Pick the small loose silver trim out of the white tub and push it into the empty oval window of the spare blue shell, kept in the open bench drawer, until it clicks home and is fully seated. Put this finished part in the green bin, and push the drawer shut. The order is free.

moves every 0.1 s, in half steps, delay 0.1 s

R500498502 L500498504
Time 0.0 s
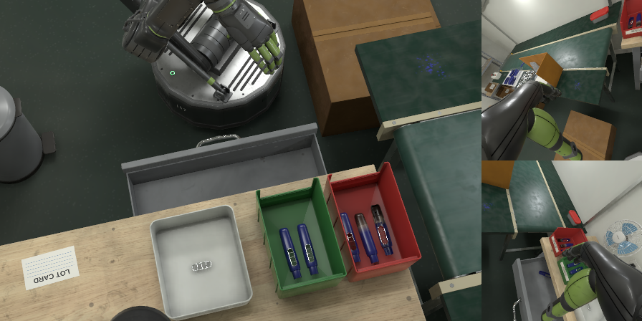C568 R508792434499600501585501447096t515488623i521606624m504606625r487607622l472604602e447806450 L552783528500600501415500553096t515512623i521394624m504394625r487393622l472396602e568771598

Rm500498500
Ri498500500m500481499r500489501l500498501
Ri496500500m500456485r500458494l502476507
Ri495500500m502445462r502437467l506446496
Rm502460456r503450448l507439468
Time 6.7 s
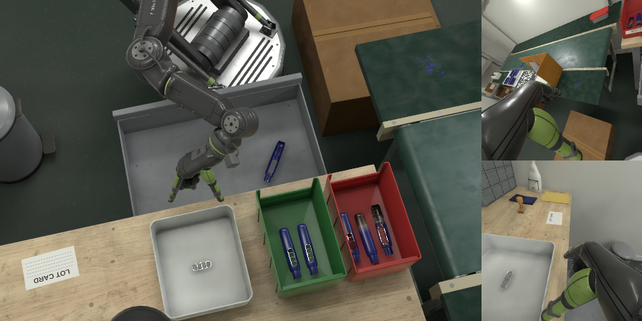C568 R473852367497586449400499504070t515489623i515605624m506544574r490540566l478539560e454822447 L552783528500600501415500553096t515512623i521394624m504394625r487393622l472396602e568771598

R496500476496512498500
R498498490
R500498498
hold
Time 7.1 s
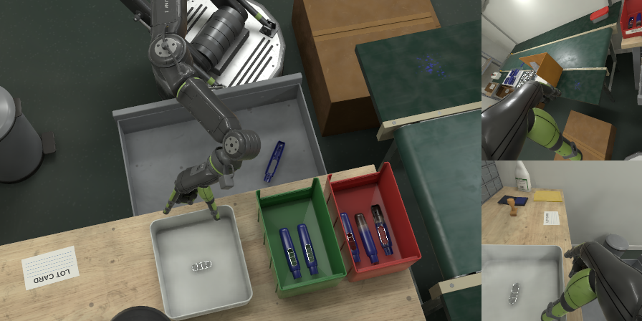C568 R472852361494585448401500512072t515488623i515606624m506544574r490540566l478539560e460822447 L552783528500600501415500553096t515512623i521394624m504394625r487393622l472396602e568771598

hold
hold
hold
R500494504
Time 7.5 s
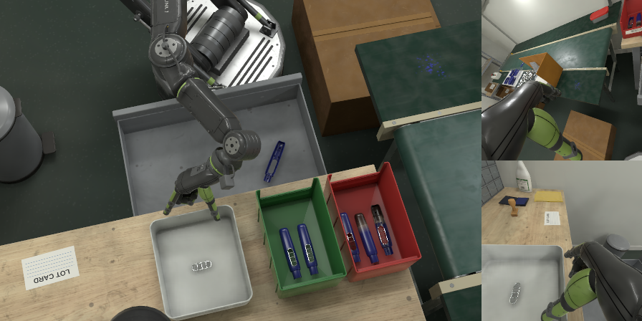C568 R472852361494585447401500512072t515488623i515606624m506544574r490540566l478539560e460822447 L552783528500600501415500553096t515512623i521394624m504394625r487393622l472396602e568771598

R500492506
hold
hold
hold
R498504504
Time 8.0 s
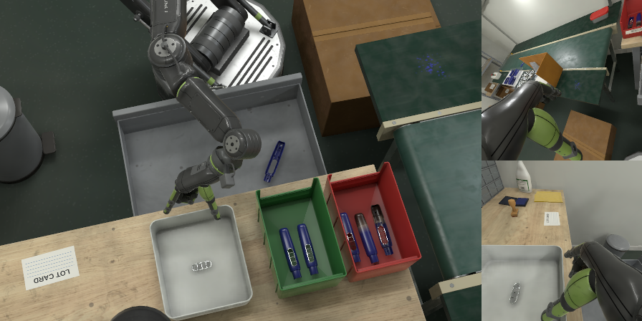C568 R472852362494585447401500512072t515488623i515606624m506544574r490540566l478539560e459822447 L552783528500600501415500553096t515512623i521394624m504394625r487393622l472396602e568771598

R496514506
R494524506
R496530506500498500500
R494526504500490500500
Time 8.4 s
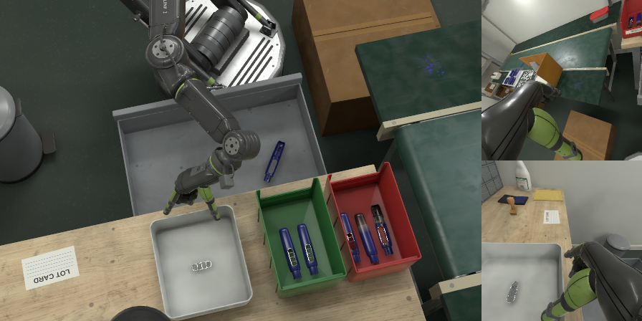C568 R471855362494585447401500511072t515488623i515606624m506544574r490540566l478539560e458823447 L552783528500600501415500553096t515512623i521394624m504394625r487393622l472396602e568771598

R494518504500482500500
R488506506500480500500
R486500508500482500500
R490498508500488500500
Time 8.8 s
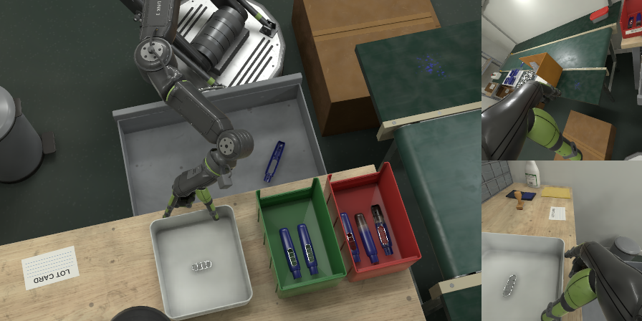C568 R470860363500585447400500499072t516488623i515606624m506544574r490540566l478539560e446826448 L552783528500600501415500553096t515512623i521394624m504394625r487393622l472396602e568771598

R494496506500492500500
Rt499500500
hold
hold
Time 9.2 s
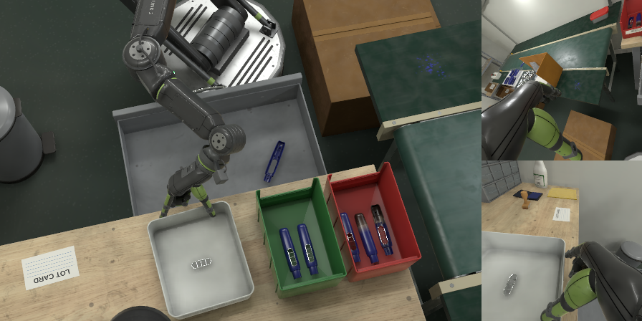C568 R469860363503585447400500494072t516488623i515606623m506544574r490540566l478539560e444826448 L552783528500600501415500553096t515512623i521394624m504394625r487393622l472396602e568771598

R496498506500496500500t499500500i501499501
R490498508500490500500
R478496512500482500500
R472496514500476500500
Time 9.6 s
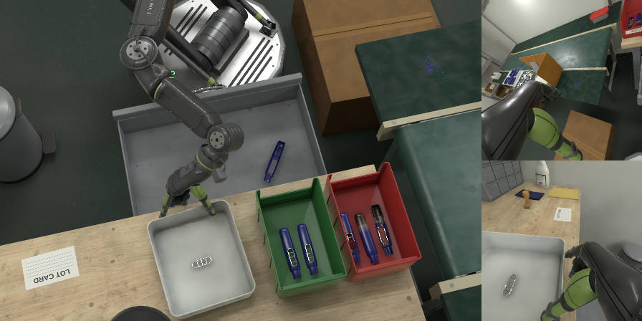C568 R468860364505585448400500491072t516488623i515606624m506544574r490540566l478539560e441826449 L552783528500600501415500553096t515512623i521394624m504394625r487393622l472396602e568771598

R470498516500472500500
R472498516500470500500t499500500
R478496512500478500500
R486498508500486500500t498500500
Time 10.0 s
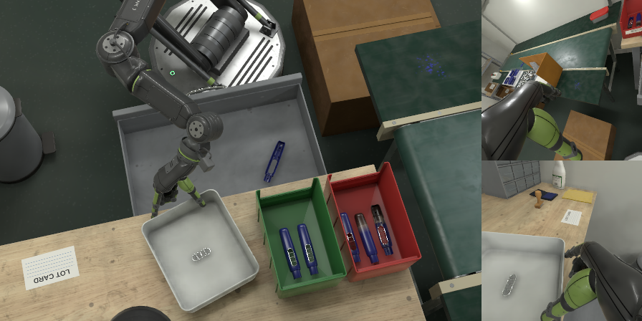C568 R462860367515585450404500471072t516488623i516605624m506544574r490540566l478539560e426826453 L552783528500600501415500553096t515512623i521394624m504394625r487393622l472396602e568771598

R494498504
Ri499500500
hold
hold
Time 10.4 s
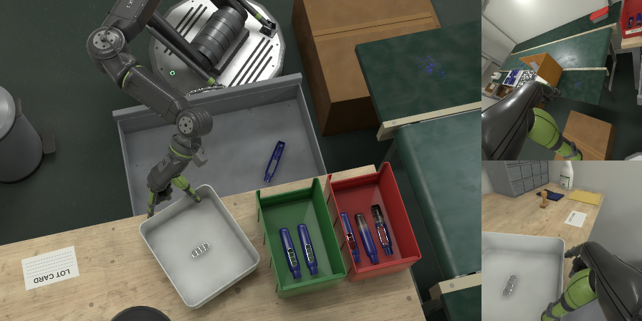C568 R460860368518585451406500465072t515488623i515606624m506544574r490540566l478539560e422826455 L552783528500600501415500553096t515512623i521394624m504394625r487393622l472396602e568771598

R500498502498498500500
Rt499500500
R500494504500502500500
R500486504500506500500i501500500
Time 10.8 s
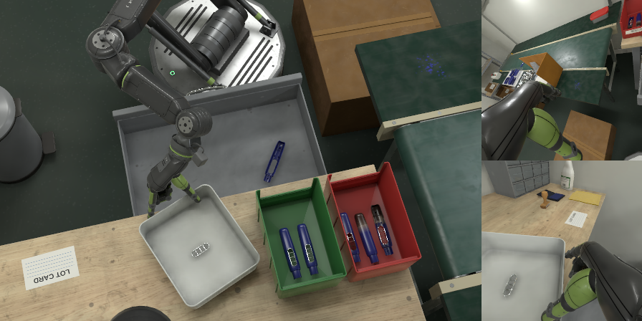C568 R460860368519585450406500465072t515488623i515605624m506544574r490540566l478539560e422826455 L552783528500600501415500553096t515512623i521394624m504394625r487393622l472396602e568771598

R502474500500508500500t500501500i501499500
R504458496500506500500
R512452484502500500500t501504501i500495501
R524460464506488502500t501506501
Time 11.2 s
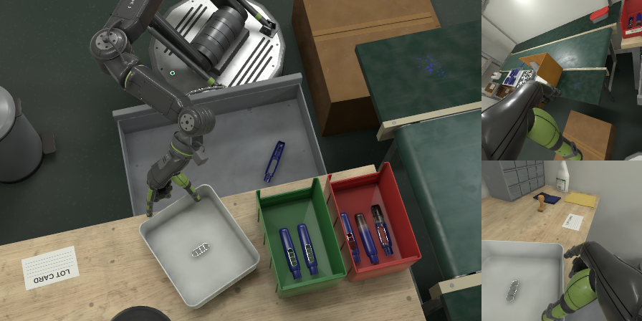C568 R461853366517585451405500468069t515489623i515603624m506544574r490540566l478539560e426825453 L552783528500600501415500553096t515512623i521394624m504394625r487393622l472396602e568771598

R536476446508478504500t501509501i500490501
R544492434508474506500t500507501
R546512434508474506500t500513500i500487500
R540530442506476504500t500503500i500497500
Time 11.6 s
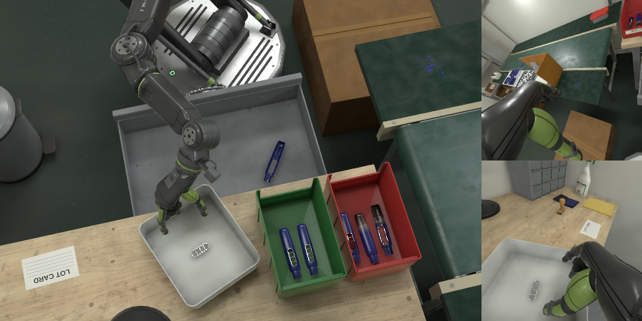C568 R470852353522589461412501452052t515500625i515591625m506544574r490540566l478539560e443823449 L552783528500600501415500553096t515512623i521394624m504394625r487393622l472396602e568771599

R530542456504480504500t500507501i500493501m500500498r500500498l501500498
R518550474502488502500t500505500i500495500m499500500r500499500l501500500
R508546488500494502500t500504500m500500501r500500501
R502532496m500500501r500500501l500500501
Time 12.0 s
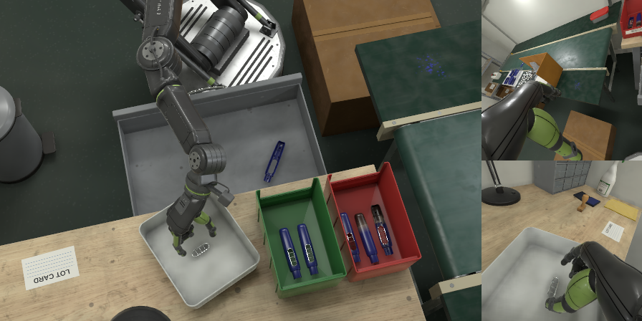C568 R475861346524591466418501443042t515507625i515584625m506544574r490540566l479539559e452824447 L552783528500600501415500553096t515512623i521394624m504394625r487393622l472396602e568771598

R498516502498500500500t500502500
hold
Rt500499500i500498500
Rt500504500i500493500m500500499r500500499l500500499
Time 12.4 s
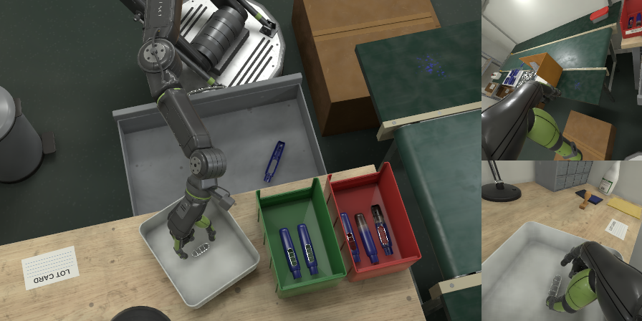C568 R475865345524591466418500443040t515509625i515583625m506544574r490540566l479539560e453826447 L552783528500600501415500553096t515512623i521394624m504394625r487393622l472396602e568771599

Rt500502499i499500500m500500499
R502500502t500505500i500497500
R502506502t500499500i500504500m500500501
R502514502r500500501l500500501
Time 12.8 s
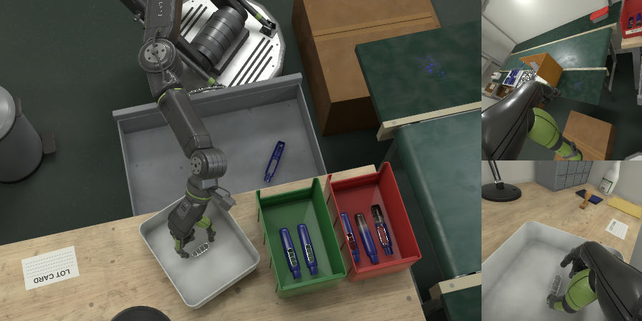C568 R475865345524591466418500443035t515512624i515580625m506544574r490540565l479539559e453826447 L552783528500600501415500553096t515512623i521394624m504394625r487393622l472396602e568771599

R502518502
R502520502
R502518504500502500500
R500512504
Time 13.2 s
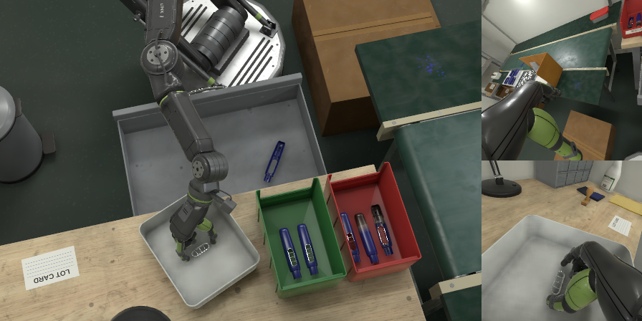C568 R475870345524591466418500443038t516510625i515583625m506544575r490540566l478539560e454828447 L552783528500600501415500553096t515512623i521394624m504394625r487393622l472396602e568771598

R500508504t499500500
R500510502
Rt498500500i499500500
Rt497500500
hold
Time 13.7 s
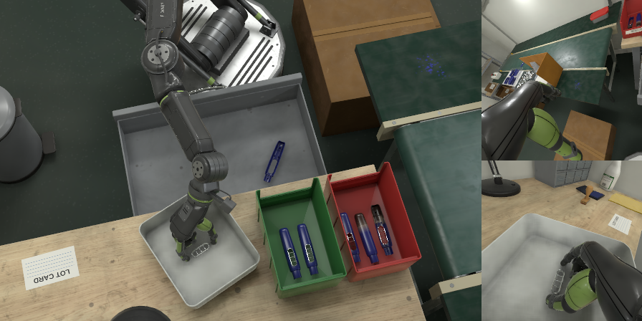C568 R475870345524590465417500444038t517510625i516583625m506544575r490540566l478539560e454829447 L552783528500600501415500553096t515512623i521394624m504394625r487393622l472396602e568771598

hold
R502500500t496500500
R502492500i498500501
R502492502
R500492504i500499500
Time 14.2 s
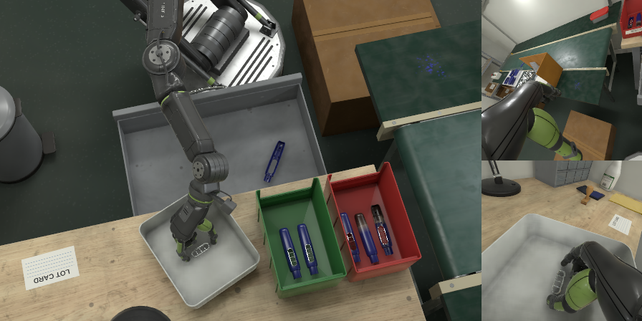C568 R476870345524591466417501444038t515510625i515584625m506544575r490540566l478539560e455828447 L552783528500600501415500553096t515512623i521394624m504394625r487393622l472396602e568771598

Ri501501500
Rt502507499i502495499m500500498r500500498l500500499
Rt502500500i501500500m500500499r500500499
Ri500501500
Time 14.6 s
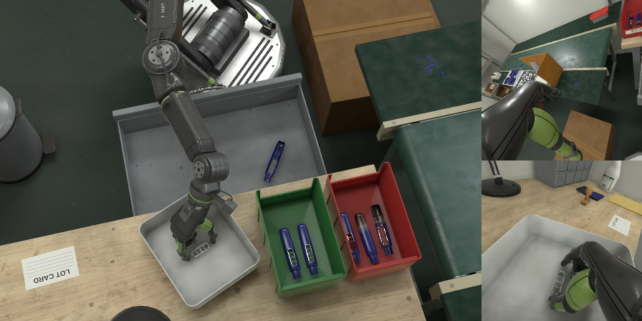C568 R476870345524591465417500444036t513512624i515583626m506544574r490540566l478539560e455828447 L552783528500600501415500553096t515512623i521394624m504394625r487393622l472396602e568771598

Rt500504500i499495500m500500501r500500501l501500500
Rt500504500i499496500
Rt500504500i500495500
Rt500504500i500494500
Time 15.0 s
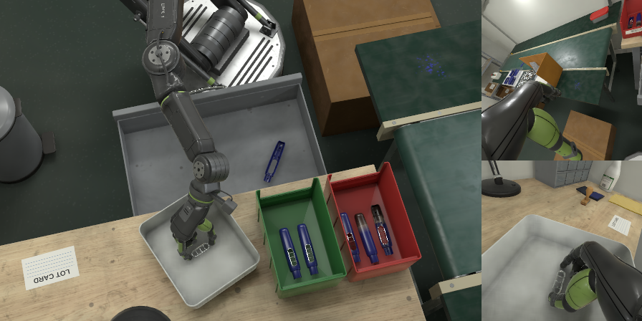C568 R476870345524591465417500444030t515516624i515578626m506544574r490540566l479539559e455828447 L552783528500600501415500553096t515512623i521394624m504394625r487393622l472396602e568771598

hold
Rt500504500i500494500
Rt500504500i500494500
Rt500504500i500494500
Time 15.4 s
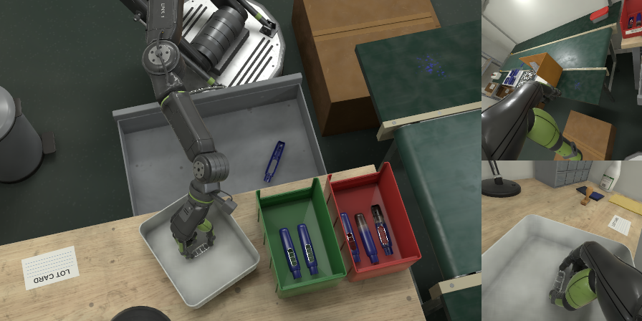C568 R476870345524591465417500444023t515520624i515572626m506544574r490540566l479539559e455828447 L552783528500600501415500553096t515512623i521394624m504394625r487393622l472396602e568771598

Rt500504500i500494500
Rt500504500i500493500
R500494504t500504500i500493500
R500490504t500505500
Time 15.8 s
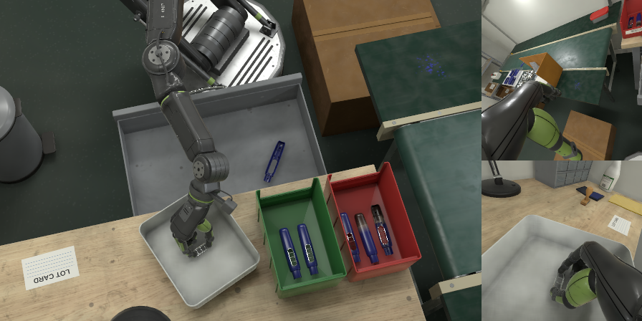C568 R476869345524591465417500444016t515523625i515565626m506544574r490540566l479539559e455828447 L552783528500600501415500553096t515512623i521394624m504394625r487393622l472396602e568771598

R498486502t500507498i501491497m500500499r500500499
R498480504t501513497i502486495m500500497r500500497l500500498
R500474504t501510497i502489496
R500466504t501511498m500500497r500500497l501500497
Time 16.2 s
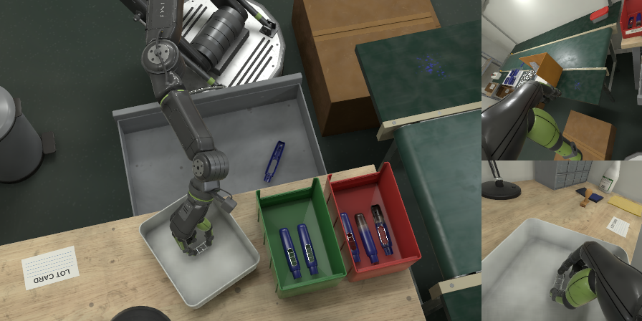C568 R476867345524591465417500444016t515522625i515563626m506544572r490540564l479539558e455827447 L552783528500600501415500553096t515512623i521394624m504394625r487393622l472396602e568771598

R500468504m500500497r500500497
Rm500500497l501501497
R498494502m500500497r500500497
R500496502
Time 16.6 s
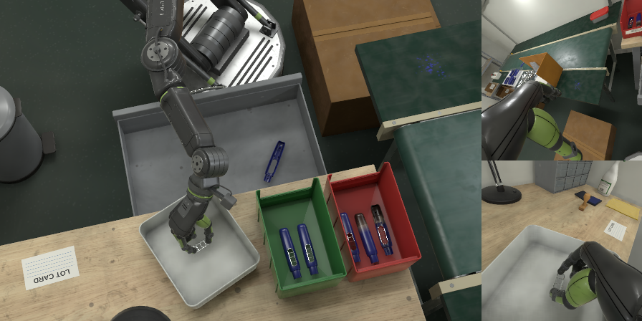C568 R476862345524591465417500444016t515522625i515563625m506544569r491540561l480540555e455825447 L552783528500600501415500553096t515512623i521394624m504394625r487393622l472396602e568771599

Rm500500497r500500497l500500498
R498492504
R498482506m500500497r499501498l500500498
R498466508
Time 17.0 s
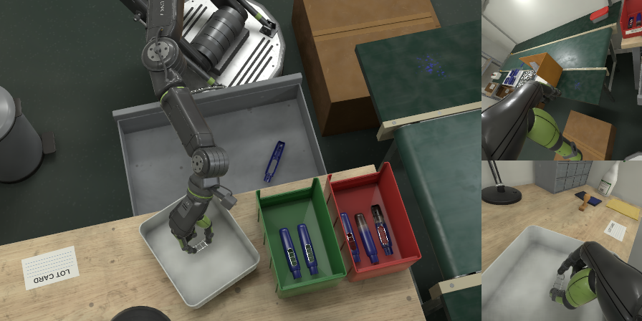C568 R476861345524591465417500444016t515522625i515563626m506544565r491540558l479540552e455824447 L552783528500600501415500553096t515512623i521394624m504394625r487393622l472396602e568771598

R498448512500498500500m500501498l500501499
R500436524500496500500
R502434542500494500500m500501499r500501499l500501499
R504444564500490500500t501512497
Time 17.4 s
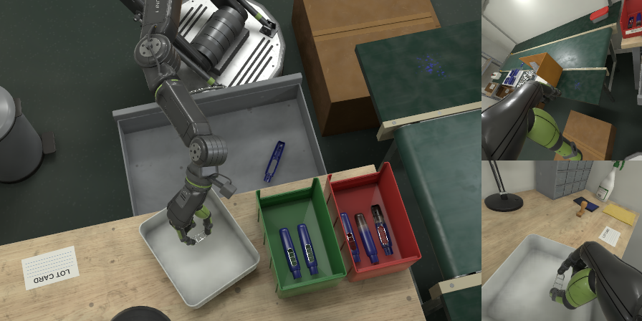C568 R476850349524591466419500442017t515522625i515563626m506545563r490541557l479541552e452822448 L552783528500600501415500553096t515512623i521394624m504394625r487393622l472396602e568771598

R508460584502486502500t501514497i502487496r500501499
R514476600502484502500t501517496i502484495r500502499
R526490610502482500500t502519495i503482494
R536504612504480502500t502521494i503480493
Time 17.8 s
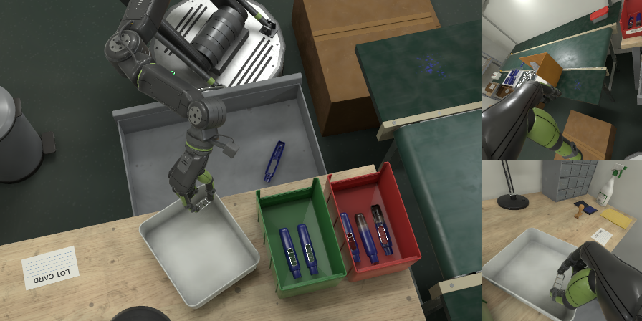C568 R479843368527591469425499434017t515523625i515564626m506545563r490542556l478541551e435822450 L552783528500600501415500553096t515512623i521394624m504394625r487393622l472396602e568771598

R546516612504478502500t502522494
R552524608504478502500
R554530604506478502500
R558540594506478502500
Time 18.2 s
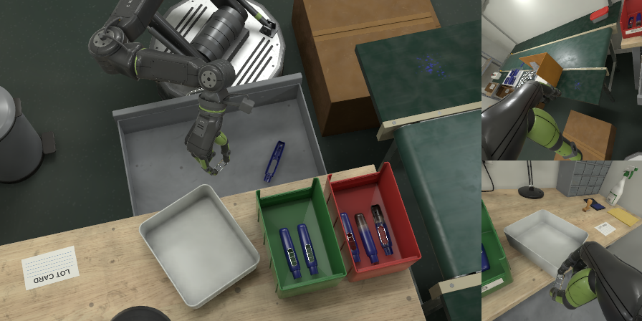C568 R490848394530592475438499422016t515523624i515564626m507545563r490543556l478541551e424824454 L552783528500600501415500553096t515512623i521394624m504394625r487393622l472396602e568771598

R564554578504480502500
R572568560504478502500
R576580542504478502500t502517496i503484495m500500499l500501500e532504486 Le498500496
R576588532502480502500t501515497i502486496
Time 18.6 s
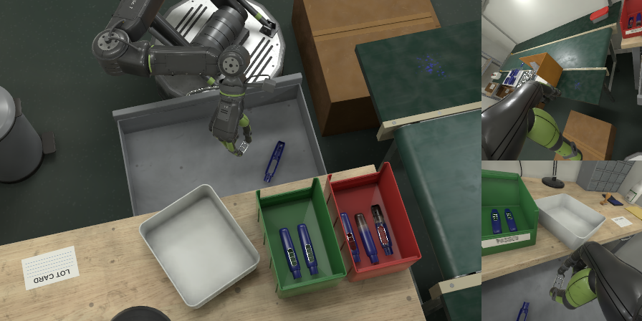C568 R505863408531593483451500413016t515523624i515564626m507545563r490543556l478542551e428825453 L552783528500600501415500553096t515512623i521394624m504394625r487393622l472396602e568771598

R572588526500480502500t501511498i502489497
R564592524502482502500t501513497i502487496
R548590518502488502500t501515496i502485495
R530588514500492502500t501517496i502483494
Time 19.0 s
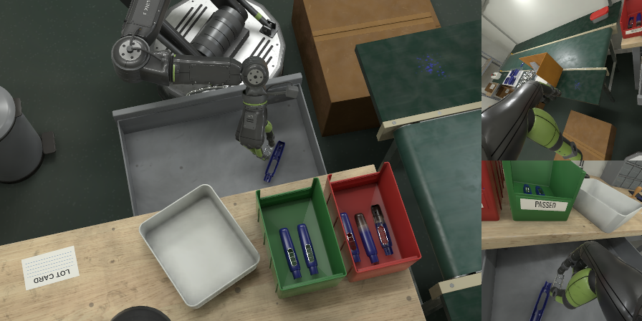C568 R518881412532594487462500408016t515523625i516564626m507545562r490543556l478542551e436828450 L552783528500600501415500553096t515512623i521394624m504394625r487393622l472396602e568771598

R514578508t502519495i503481493
R504564504t502522494i504479492
R498542502t501520495i503481493
R498522502t501514497i502487496
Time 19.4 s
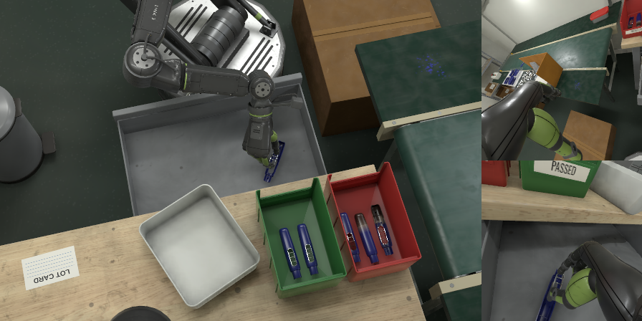C568 R521898413531594488464500407016t515523625i516564626m507545562r490543556l478542551e441833449 L552783528500600501415500553096t515512623i521394624m504394625r487393622l472396602e568771598

Rt501510498i501490497
R500498502
hold
hold
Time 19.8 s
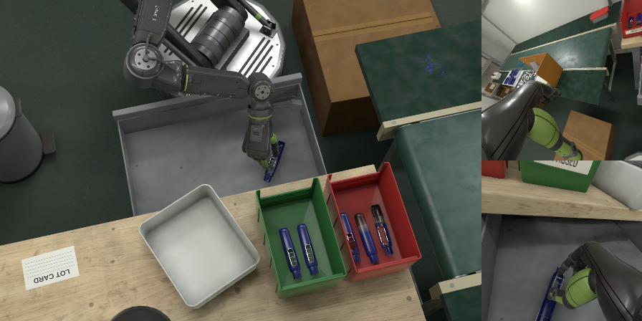C568 R521900413532594488464500407016t515523625i515564626m507545562r490543556l478542551e442834449 L552783528500600501415500553096t515512623i521394624m504394625r487393622l472396602e568771598

R500504502
R500510502500500498500
R500520502500502498500
R500526502498504498500
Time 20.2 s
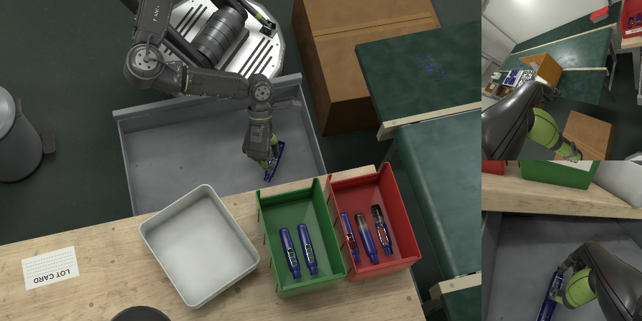C568 R521902413532594488464500407016t515523625i515564626m507545562r490543556l478542551e442834449 L552783528500600501415500553096t515512623i521394624m504394625r487393622l472396602e568771598

R502526502
R500522502e510500498
R500516502e508496498
R500506502e504502500
